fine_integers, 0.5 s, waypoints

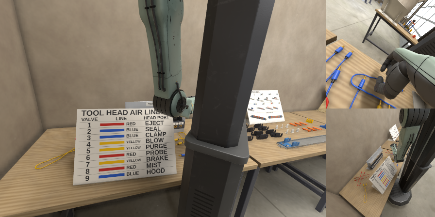R -109 -329 54, 0 0 -100, -66 75 0, 8, tips 22 37 129, 23 77 131, 8 52 89, -13 49 79. Base. Camera -132 386 491, 41 -86 -32, -89 -45 6
-10932,-32850,5439,11034,-29365,24,835,2203,3679,12869,2335,7655,13096,822,5191,8902,-1296,4874,7921,0,0,0

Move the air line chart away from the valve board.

-11096,-32864,5409,11066,-29360,59,838,2205,3660,12870,2322,7647,13087,821,5199,8921,-1294,4874,7932,-7958,2,-3
